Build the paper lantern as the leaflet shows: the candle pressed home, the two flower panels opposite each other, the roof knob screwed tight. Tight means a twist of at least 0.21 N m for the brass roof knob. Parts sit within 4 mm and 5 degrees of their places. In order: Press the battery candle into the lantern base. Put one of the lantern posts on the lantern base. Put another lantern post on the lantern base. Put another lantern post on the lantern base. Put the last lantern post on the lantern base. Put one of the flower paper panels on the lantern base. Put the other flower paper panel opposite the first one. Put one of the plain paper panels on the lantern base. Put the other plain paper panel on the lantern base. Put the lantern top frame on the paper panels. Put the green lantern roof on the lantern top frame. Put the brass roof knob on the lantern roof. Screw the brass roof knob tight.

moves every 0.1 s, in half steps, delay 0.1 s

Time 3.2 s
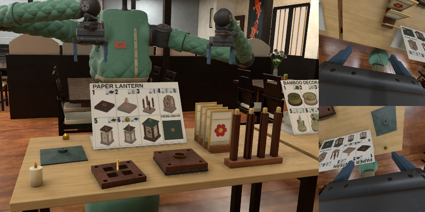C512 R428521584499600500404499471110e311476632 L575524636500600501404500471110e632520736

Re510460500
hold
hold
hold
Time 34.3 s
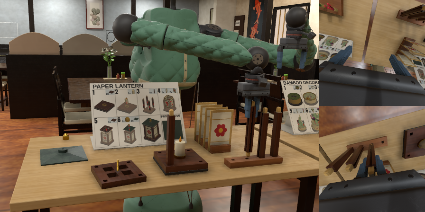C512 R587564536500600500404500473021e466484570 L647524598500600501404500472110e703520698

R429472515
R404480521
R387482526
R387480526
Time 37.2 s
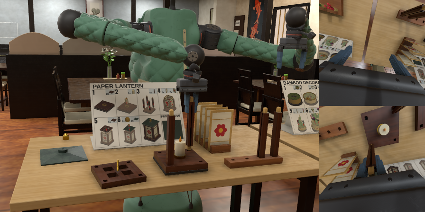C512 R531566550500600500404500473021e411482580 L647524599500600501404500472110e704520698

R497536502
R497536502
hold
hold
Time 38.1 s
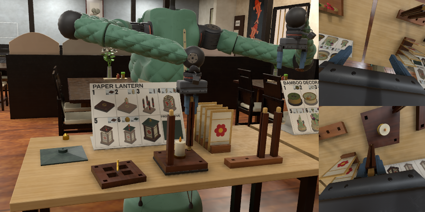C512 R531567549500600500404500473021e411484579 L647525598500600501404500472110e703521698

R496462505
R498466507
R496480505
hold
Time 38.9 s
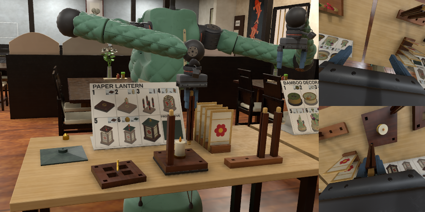C512 R531562550500600500404500473021e410481580 L647524598500600501404500472110e704520698

R498502504
R498508501
R498518501
R497526502e511512494
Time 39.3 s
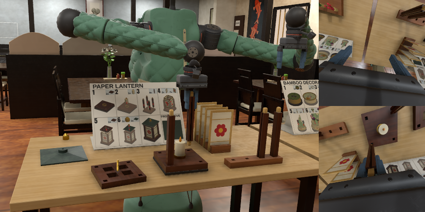C512 R531563550500600500404500473021e410481580 L647524599500600501404500472110e704520699

R497532502499500498500
R496530501
R496526501
R496536501
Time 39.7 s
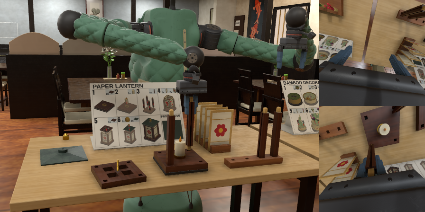C512 R531567550500600499404500473021e411483580 L647524599500600501404500472110e704520698

R500532500
hold
R497502502500500500500
L496496505
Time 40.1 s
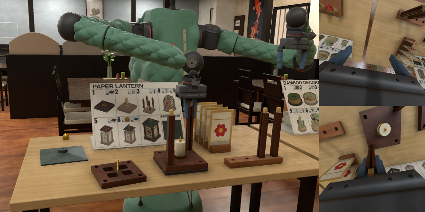C512 R531572550500600499404500473021e411485580 L647525598500600501404500472110e703521698

hold
hold
hold
R499500498
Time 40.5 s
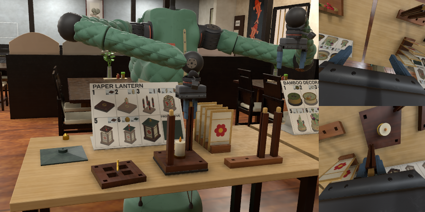C512 R531572550500600499404500473021e411485579 L647524599500600501404500472110e704520699

R500502500503502500500
R500504500
hold
hold
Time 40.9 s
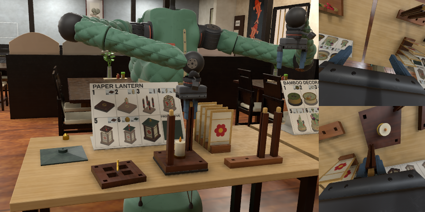C512 R531572549499600500404499473021e412485579 L647525599500600501404500472110e704520698

R498504501499500498521
hold
hold
hold
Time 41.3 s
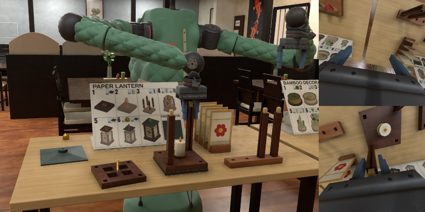C512 R531573549500600500404500473042e412486579 L647525598500600501404500472110e703521698

R498488504
R498476504
R498456501
R502432499
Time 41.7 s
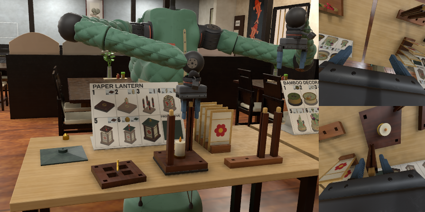C512 R531571550500600500404500473042e411485579 L647525598500600501404500472110e704520699

R502412499
R500412500e506462501
R513424498
R539442496
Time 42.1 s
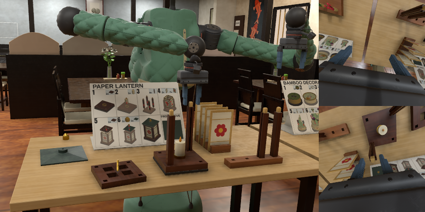C512 R532556549500600500404500473042e410478580 L647525598500600501404500472110e704521699

R568466494
R592478489
R608484485
R608492482e620504471
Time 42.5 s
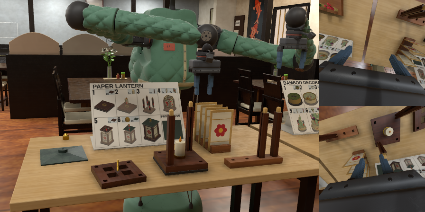C512 R545547547500600500404500473042e423474576 L647525598500600501404500472110e704521698

R610498483500498500500e624504475
R609500486e623510481
R612504489e626516486
R610508488
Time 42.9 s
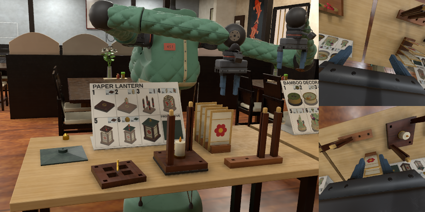C512 R569547543499600501404499473042e446474572 L647525598500600501404500472110e704520698

R609512486
R599514486
R580516490
R558518494
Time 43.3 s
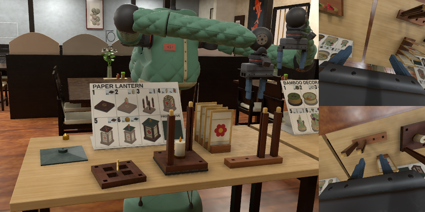C512 R592550540499600501404499473042e470477571 L647525598500600501404500472110e703521698

R532516496499500498500
R513514500
R500508500
R497502502
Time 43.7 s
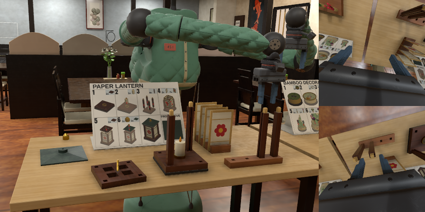C512 R601554539499600501404499473042e479480571 L647525598500600501404500472110e703521698

hold
hold
hold
hold
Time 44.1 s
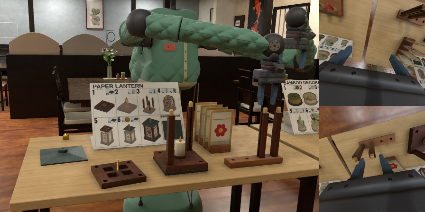C512 R601554539500600500404500473042e479480571 L647525599500600501404500472110e703521698

hold
R494496502
hold
hold
hold
